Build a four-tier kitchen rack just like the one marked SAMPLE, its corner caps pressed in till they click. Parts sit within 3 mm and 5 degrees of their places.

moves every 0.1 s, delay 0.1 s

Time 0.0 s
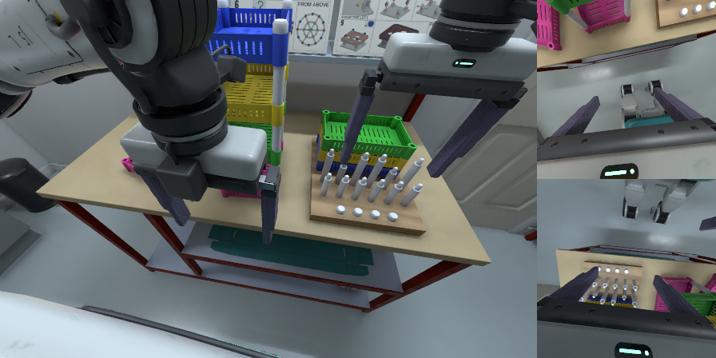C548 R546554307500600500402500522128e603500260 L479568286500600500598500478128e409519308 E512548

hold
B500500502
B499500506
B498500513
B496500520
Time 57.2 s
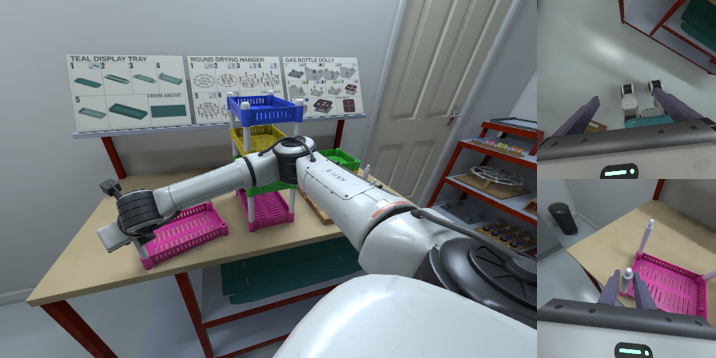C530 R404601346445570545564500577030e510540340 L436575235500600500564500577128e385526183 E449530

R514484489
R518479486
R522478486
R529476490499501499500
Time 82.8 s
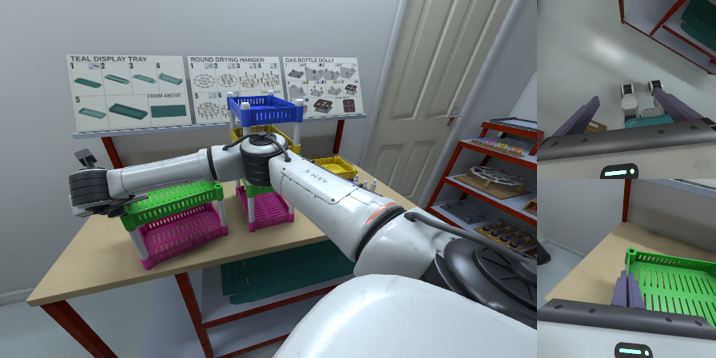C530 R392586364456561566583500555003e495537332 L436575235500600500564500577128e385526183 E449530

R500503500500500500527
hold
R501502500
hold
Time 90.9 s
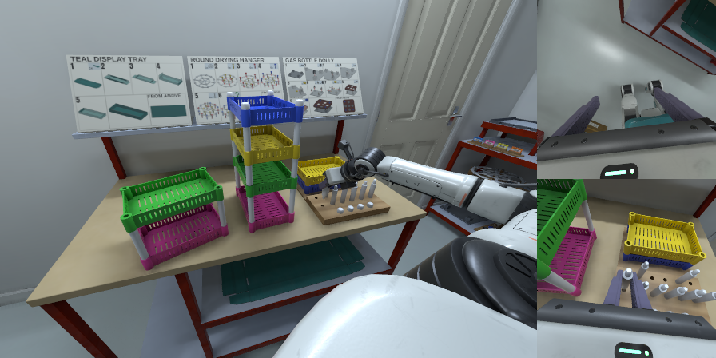C530 R550600408480571568596500528019e607550301 L436575235500600500564500577128e385526183 E449530

R480482461499494500500
R475480457498493500500
R471480456498493500500
R467480460498493499500e501501498
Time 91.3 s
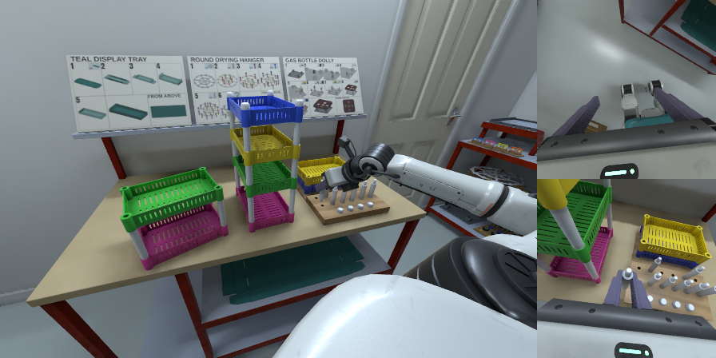C530 R539590389474572565593500537019e610551294 L436575235500600500564500577128e385527184 E449530

R464480465498493499500
R460480470498494500500
R457480474498494500500
R454480478499494500500e482493535
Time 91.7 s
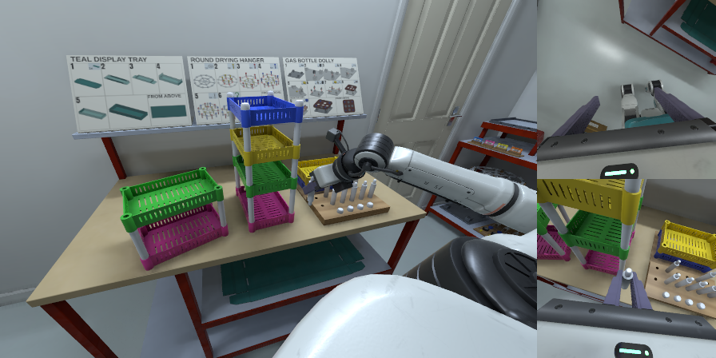C530 R524583377470573561590500544018e607549301 L436576235500600500564500577128e385527184 E449530

R451481481499494500500e478492540
R450482483500494500500
R450483484500495500500
R450483484500496500500
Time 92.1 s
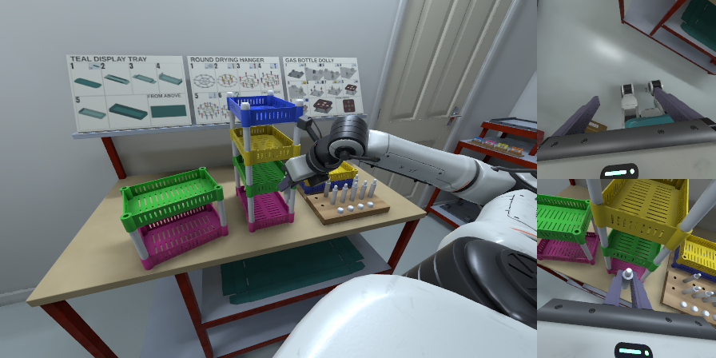C530 R503574369465574558585500552018e596544319 L436575235500600500564500577128e385526184 E449530

R450483485500496500500
R450484489500495501500
R449485493500495501500
R448485496501496501500
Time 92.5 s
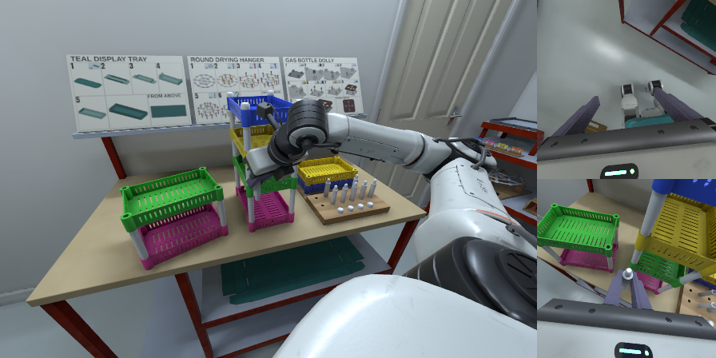C530 R481567363461574555582500557018e576536335 L436575235500600500564500577128e385526184 E449530

R448484499501496501500e452483520
R448484503501496501500e454483515
R448485506501496501500e456485511
R448486508501496501500e456486507
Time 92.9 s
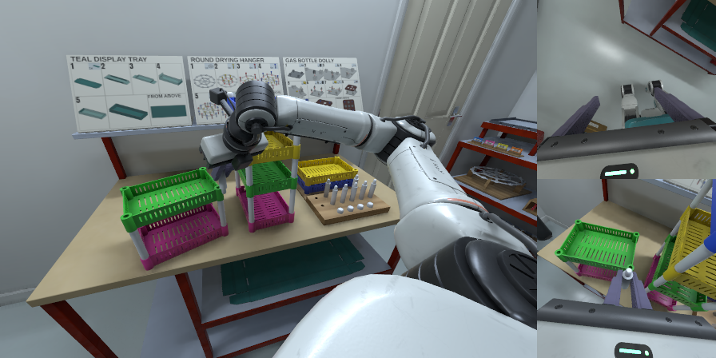C530 R458561364458574553579500562018e555529342 L436576235500600500564500577128e385527184 E449530

R448486509501495501500
R449487510501495502500
R449488511501496502500
R449490512502496501500
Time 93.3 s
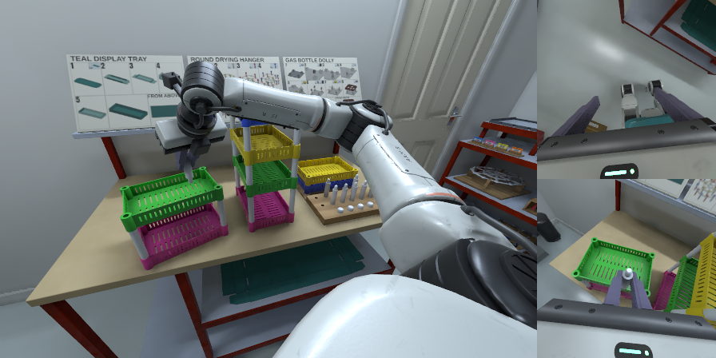C530 R435555368454573551574500567018e535524343 L436575235500600500564500577128e385526184 E449530

R449491512502496501500
R449492512501496502500
R449494512501495502500
R448498512502495501500
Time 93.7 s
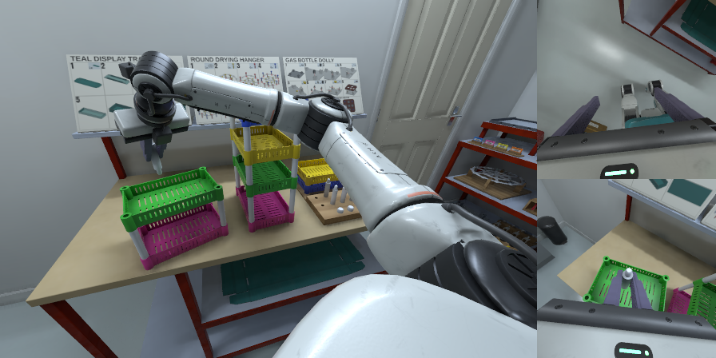C530 R410551373450572548569501572018e515523339 L436575235500600500564500577128e385526184 E449530

R447501512502496501500
R449508511501496502500
R454516510501496502500
R467523508
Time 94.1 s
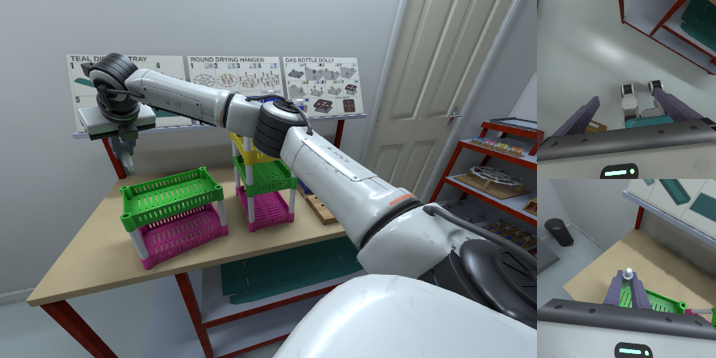C530 R390553377447572545565501576018e494525329 L436575235500600500564500577128e385526184 E449530

R481527505502499501500
R492525504
R498520503
R500512501
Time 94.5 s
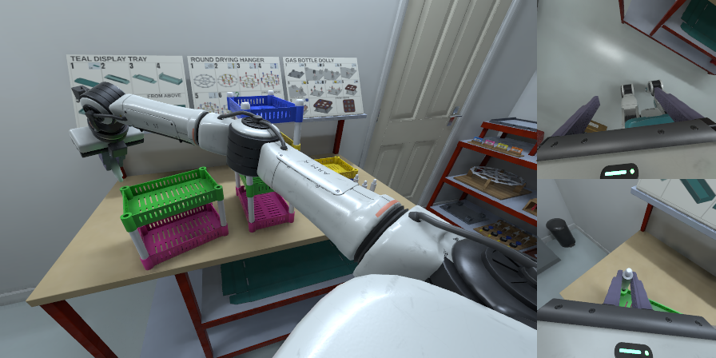C530 R382564378446571546564500577018e490530327 L436575235500600500564500577128e385526184 E449530

hold
hold
hold
hold
R501502500
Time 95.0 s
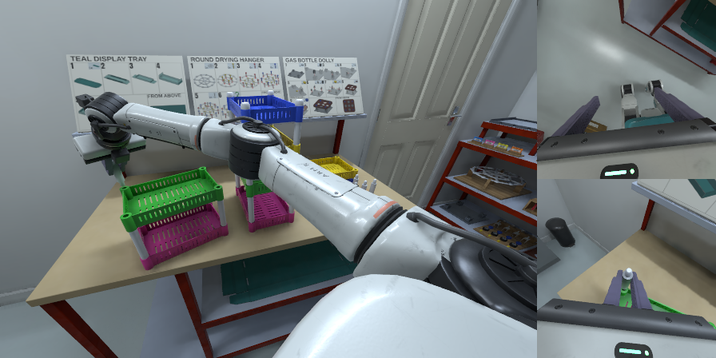C530 R382566378446571545564500577018e490530328 L436575235500600500564500577128e385526184 E449530

R501505500
R500506500
R500507500
R500508500
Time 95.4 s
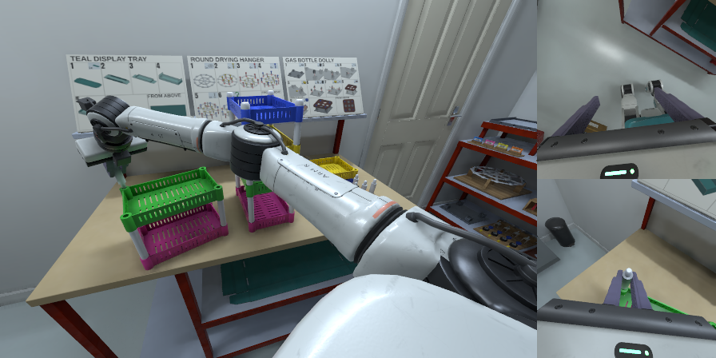C530 R382569378446571545564500577018e491532328 L436575235500600500564500577128e385526184 E449530

R500509500
R500507500
R501506500
R501504499
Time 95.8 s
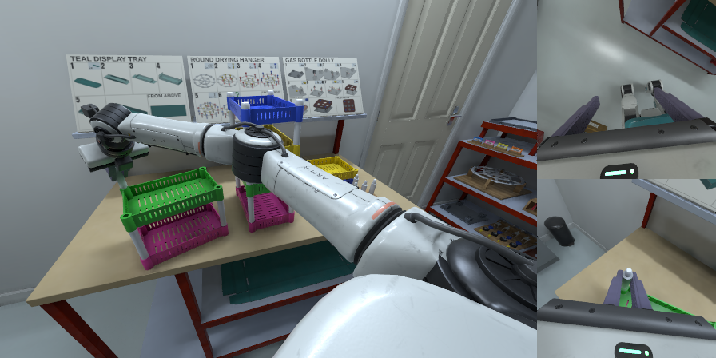C530 R382571378446571545564500577018e491533329 L436575235500600500564500577128e385526184 E449530

R500503499499500500515
R500501500499500500512
hold
hold
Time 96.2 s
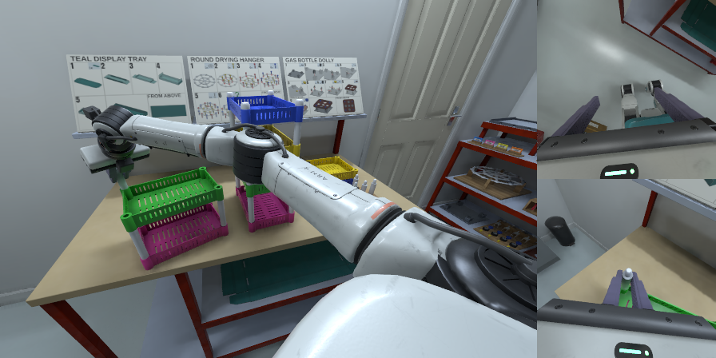C530 R382572378445571545564501577033e491533329 L436575235500600500564500577128e385526184 E449530

hold
hold
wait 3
R506492495
R513484490
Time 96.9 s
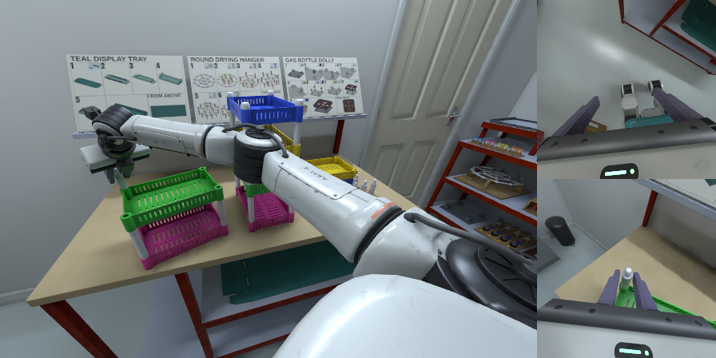C530 R383572378446571545564501577030e493533330 L436575235500600500564500577128e385526184 E449530

R518478486
R521476484e523484512
R530477482500501499500
R540480482500502499500
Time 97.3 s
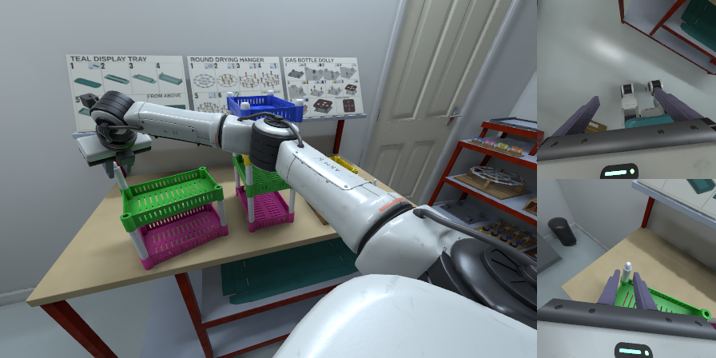C530 R391562372445570545564500577030e504527336 L436576235500600500564500577128e385527183 E449530

R548486485499503499500
R552493488499504499500
R553499491499505499500
R552502492498505499500
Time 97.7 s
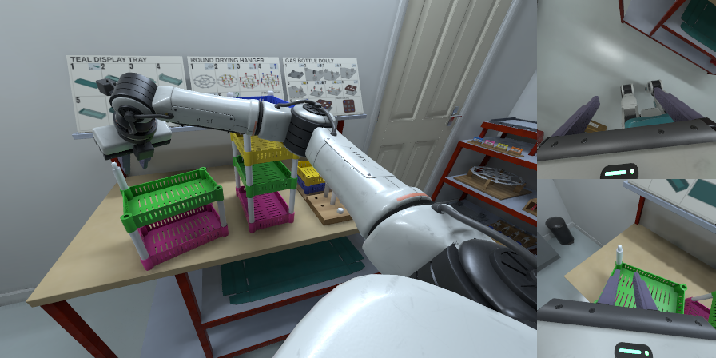C530 R412557365448571548568500573030e523526342 L436576235500600500564500577128e385527183 E449530

R552504494498505498500
R553506495498505498500e541500503
R553509496499505498500
R553511496499506498500
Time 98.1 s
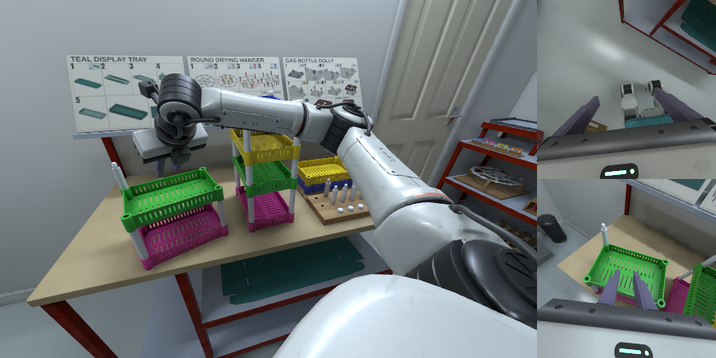C530 R435559362452572551573500568030e541527344 L436575235500600500564500577128e385527183 E449530

R554512498498506498500
R554513499498505499500
R555513500499505499500
R557513501499506499500
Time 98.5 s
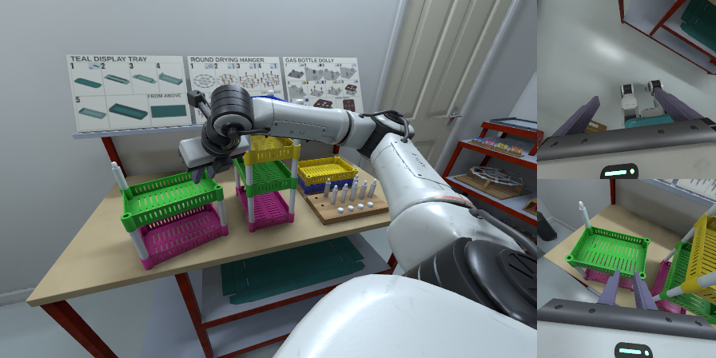C530 R459564361457573553578501562030e562532341 L436575235500600500564500577128e385527183 E449530

R556515503498506498500
R555516506498505498500
R553516511499505499500
R551515513499506499500
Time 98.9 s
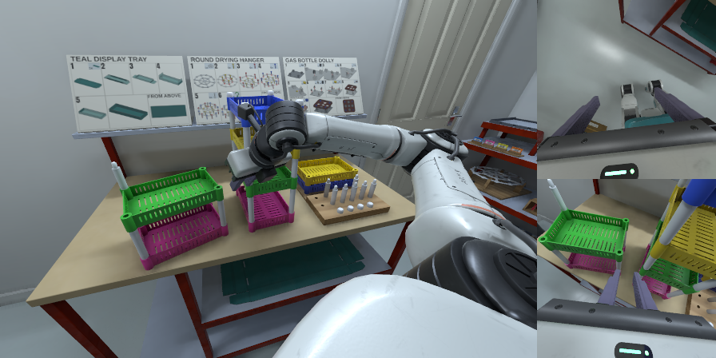C530 R483570363462574556583500556030e584539330 L436575235500600500564500577128e385527183 E449530

R549516515499506499500
R548516516500505500500e535516463
R548518517500505500500e533516461
R548518518500506500500e528513461
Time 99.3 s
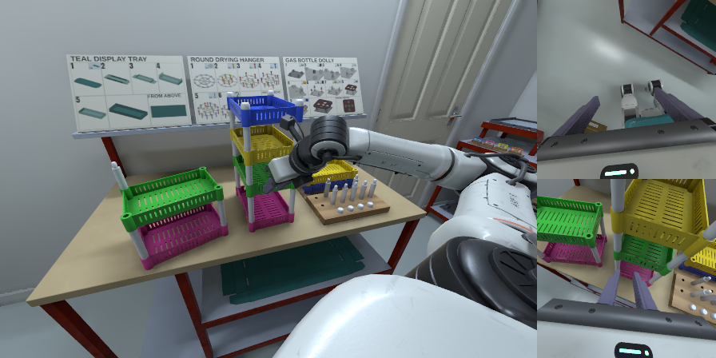C530 R504577369467574558587501549030e600545314 L436575235500600500564500577128e385526184 E449530

R548519519501506500500e523509461
R547519520501506500500e519508464
R546520521501507500500e514508469
R545520523501507500500
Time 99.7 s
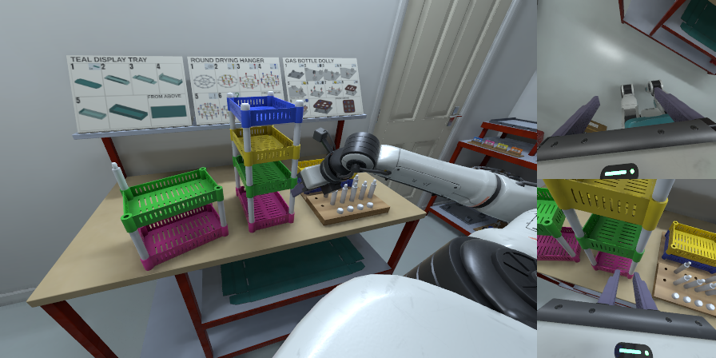C530 R525586378472574561591501541030e609550298 L436576235500600500564500577128e385527184 E449530

R544520525501507500500
R543521526501508500500
R542521528502508500500e503504490
R541520530502507500500e501506495
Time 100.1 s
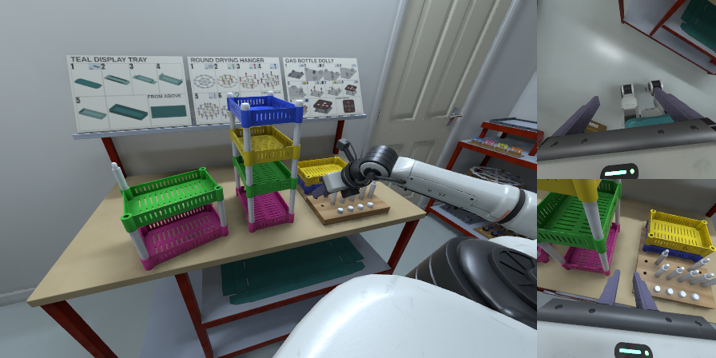C530 R545595389479573565595500530030e611551291 L436576235500600500564500577128e385527184 E449530

R539519531502507500500e499504501
R536519529501507500500e498502505
R528514523501506500500e498503505
R519509516501504500500e498502505
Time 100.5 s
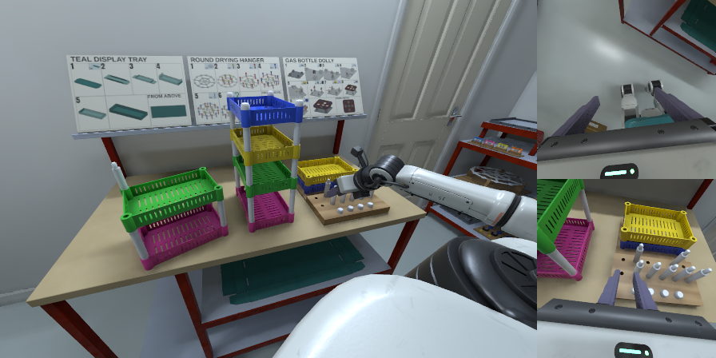C530 R561604401485572568598500521030e611552292 L436575235500600500564500577128e385527183 E449530

R509504508501502500500
hold
R500500500
hold
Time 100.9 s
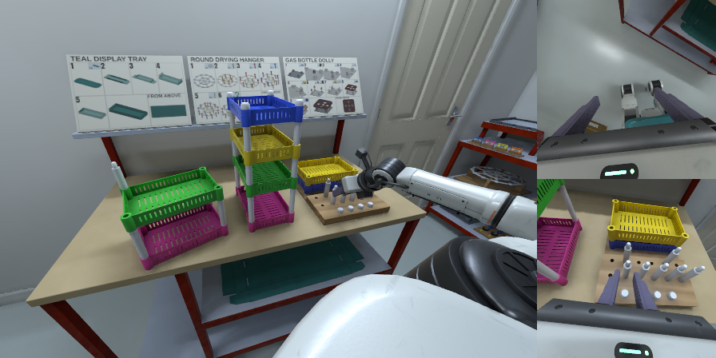C530 R565605405487571569598500518030e611552292 L436575235500600500564500577128e385526184 E449530

hold
hold
R498511511
R496522522
R496523525
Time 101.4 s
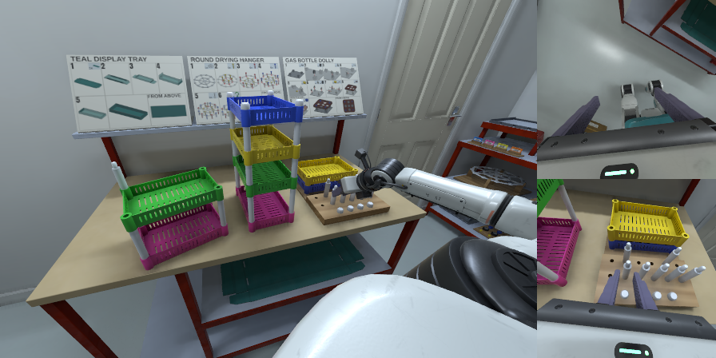C530 R564609408487571569598500518030e609552298 L436575235500600500564500577128e385526184 E449530

R497518520
R498509511
R499503503
R500500500
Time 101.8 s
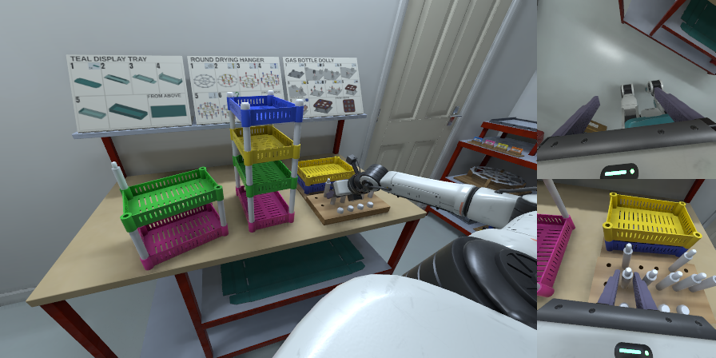C530 R563615415487571569598500518030e606551303 L436575235500600500564500577128e385526183 E449530

R500500500500500500470
hold
hold
hold
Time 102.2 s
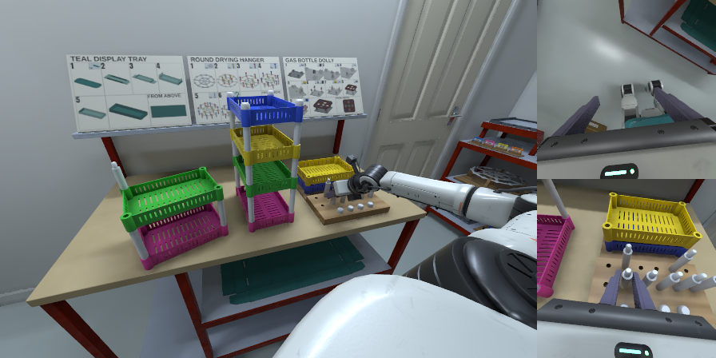C530 R563615415487571569598500518019e606551303 L436575235500600500564500577128e385526184 E449530

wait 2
R500499500
R500492500
R500485500
R500479499
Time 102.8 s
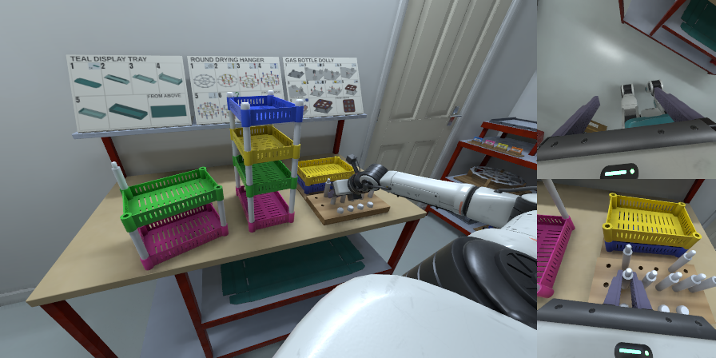C530 R563613415487571569598500518018e606551303 L436575235500600500564500577128e385526184 E449530

R500476500e501500498
R500478500e501501498
R500481501e500500500
R500489501
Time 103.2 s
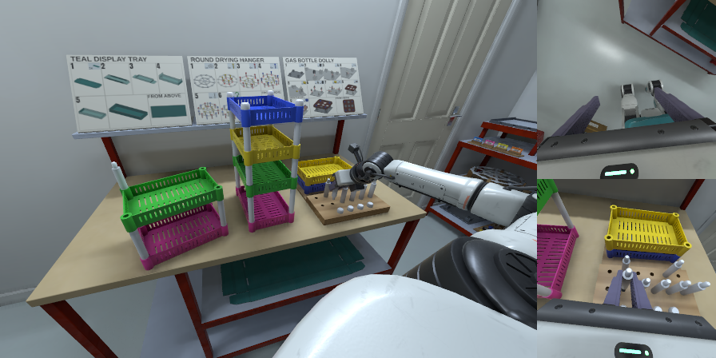C530 R563603415487571569598500518018e607551302 L436575235500600500564500577128e385526184 E449530

hold
R500500500
hold
R499499498
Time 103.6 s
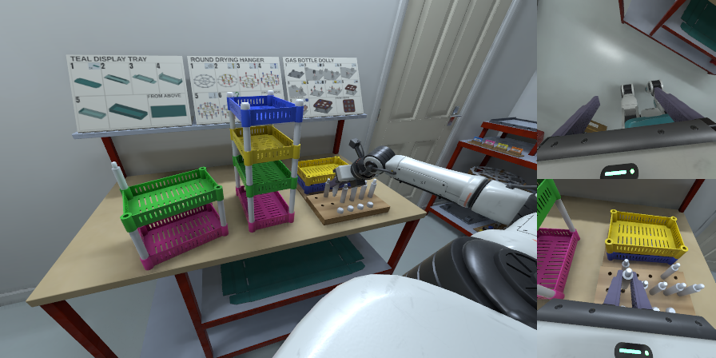C530 R563601415487571569598500518018e607551302 L436575235500600500564500577128e385526184 E449530

R493495491500499500500
R485491482499498500500
R477485472499496500500
R471481464498495500500e505502488
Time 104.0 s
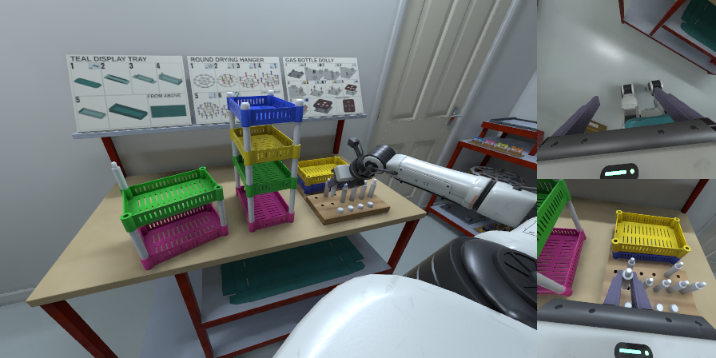C530 R557597407485571569598500521018e608550298 L436575235500600500564500577128e385526184 E449530

R468480461498494499500e504503490
R466480461498494499500e502500495
R464481462498494500500e501500498
R462481463498495500500e498499505
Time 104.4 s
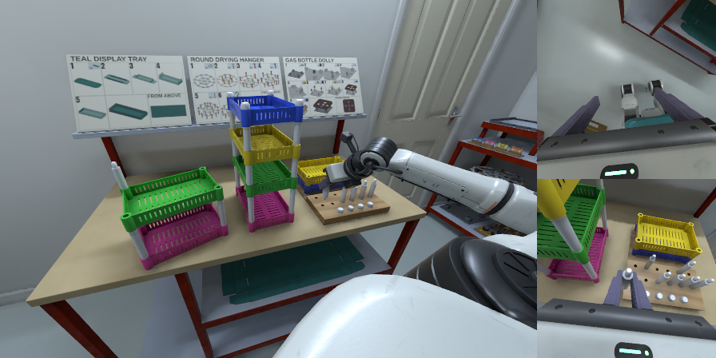C530 R542588390480573566596500529018e610551295 L436575235500600500564500577128e385526184 E449530

R460482467498495500500
R457482471498494500500
R453481474498494499500
R451480476498495499500
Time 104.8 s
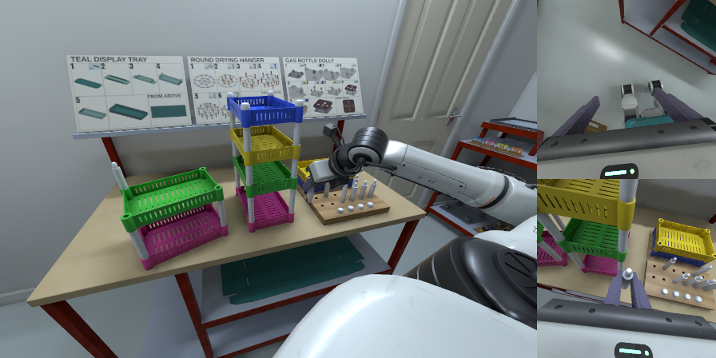C530 R521579376475575562593500538018e606548304 L436576235500600500564500577128e385527184 E449530

R450481478499496500500
R450482479499496500500
R451483481500496500500
R451484483500497501500
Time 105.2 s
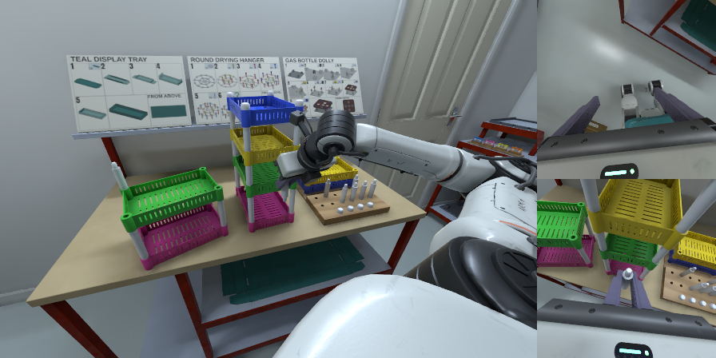C530 R499571367472575560590500543018e592542323 L436576235500600500564500577128e385526184 E449530

R449484486501498501500
R447484489
R447484496501499501500e445482528
R448484505502500502500e448481520
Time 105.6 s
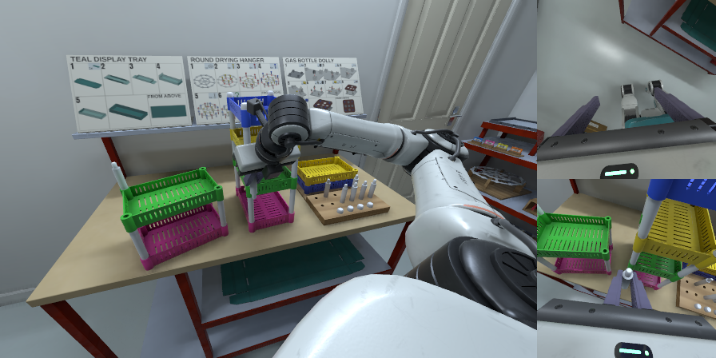C530 R476564364471574560590500544018e570534338 L436576235500600500564500577128e385527184 E449530

R451484515502502502500e450482514
R454485523502504501500
R457485530502506501500
R460486535503507501500
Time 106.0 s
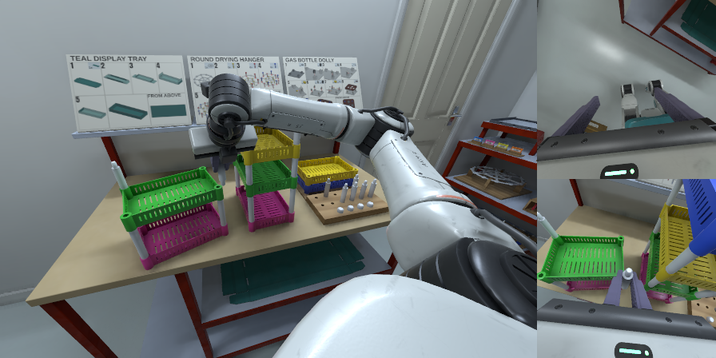C530 R458558373474573563593500538018e547527343 L436575235500600500564500577128e385526184 E449530

R465487541502509502500
R469489545502510502500
R473492548502511501500
R476496550502510500500
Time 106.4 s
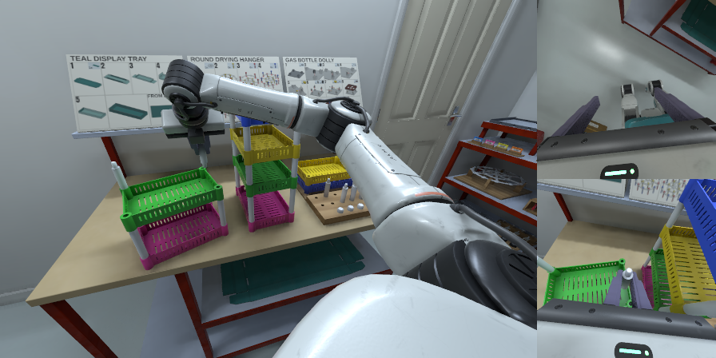C530 R444553392484572568597500523018e527524342 L436575235500600500564500577128e385526184 E449530

R480503550502509500500
R483510547502508501500
R488520536501506501500
R493526524501504500500
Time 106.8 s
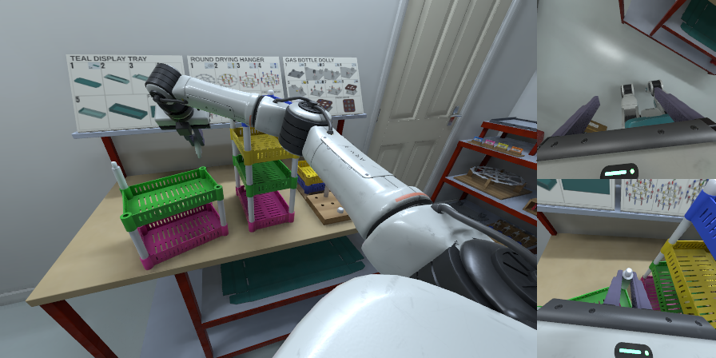C530 R436558410492572569599500511018e510525338 L436575235500600500564500577128e385526184 E449530

R497525513
R501521505
R502512501
R501504501
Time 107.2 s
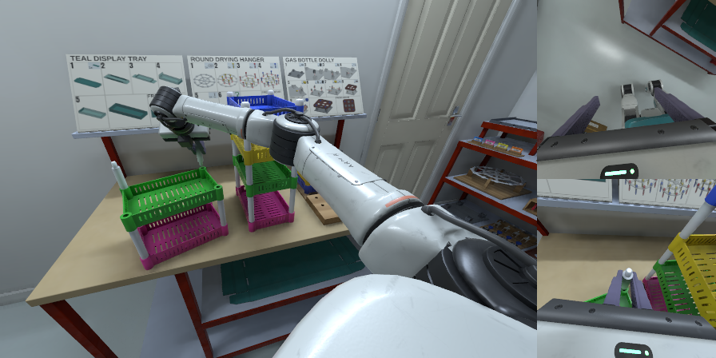C530 R435566413493571570600500509018e509529338 L436575235500600500564500577128e385526183 E449530

hold
hold
R501502499
R501504499
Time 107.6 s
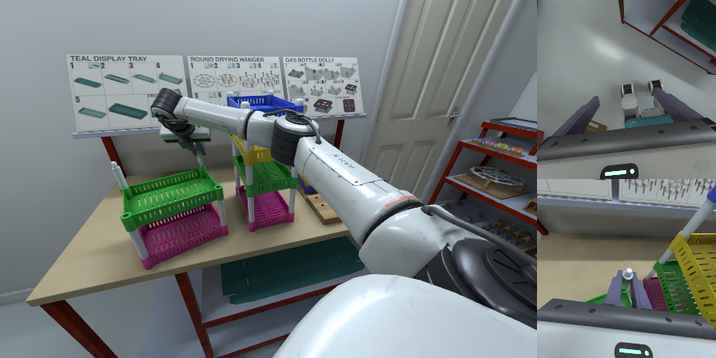C530 R436567413493571570600500509018e509530339 L436575235500600500564500577128e385526184 E449530

R501505500
R500506501
R500507501
R500508500e501500501
